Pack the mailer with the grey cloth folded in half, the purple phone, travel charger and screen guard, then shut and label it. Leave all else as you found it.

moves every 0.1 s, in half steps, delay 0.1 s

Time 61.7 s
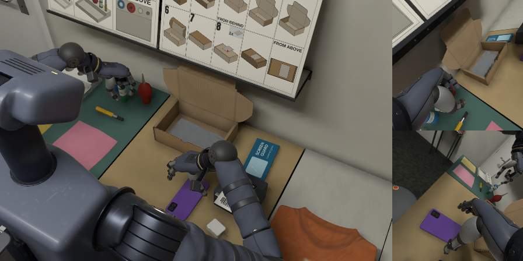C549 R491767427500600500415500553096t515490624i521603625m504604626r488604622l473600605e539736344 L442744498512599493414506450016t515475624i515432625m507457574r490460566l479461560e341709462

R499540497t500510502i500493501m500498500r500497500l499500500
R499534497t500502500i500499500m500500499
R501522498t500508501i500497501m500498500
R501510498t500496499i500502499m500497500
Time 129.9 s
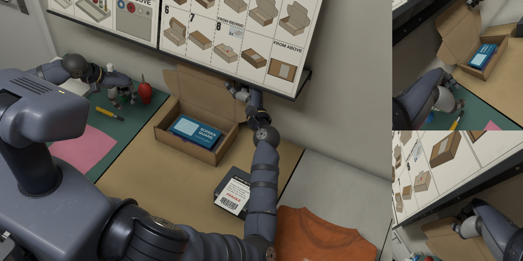C549 R524723488427518566556460573000t517540623i517552624m507545562r490543556l478542551e533747363 L442754498512599493414506450016t515475624i515432625m507457574r490460566l479461560e341719462

R495508493524494479500
R495508493524494479500
R493510492525494477500
R495512493525494477500
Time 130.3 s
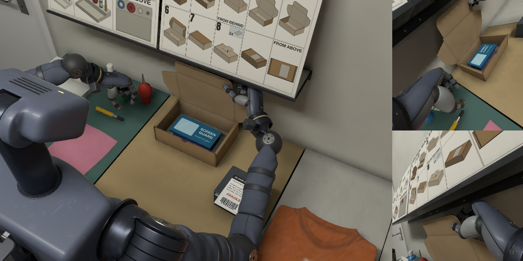C549 R523724486427517566544438565000t519540623i517553625m507545562r490543556l478542551e523753367 L442754498512599493414507450016t515475624i515432625m507457574r490460566l479461560e341719462

R496514495524494479500t497520491i504477488
R496516495523496481500
R498514499512498486500
R499512502503498495500t495518492i504475488
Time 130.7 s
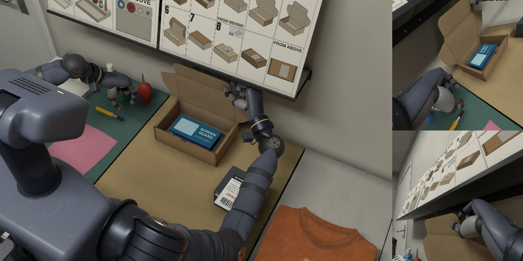C549 R522725484427515567533422553000t520542623i517554625m507545562r490543556l478542551e516755372 L441754498512599493414507450016t515475624i515432625m507457574r490460566l479461560e341719462

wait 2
R501512503t493517492i505474486
R501516503
R499520502497500498500
R498524499
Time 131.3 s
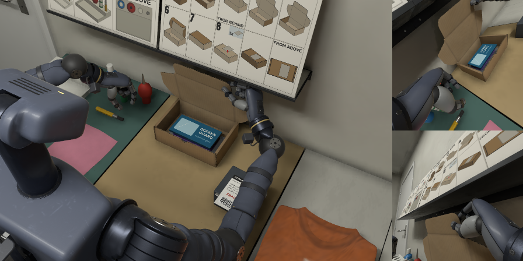C549 R521725484427515567532421553000t520542623i516554625m507545562r490543556l478542551e516755372 L441754498512599493414507450016t515475624i515432625m507457574r490460566l479461560e341719462

R498526499
R500528500501498491500t491515493
R501528503505496484500
R502530504506498482500t489512494
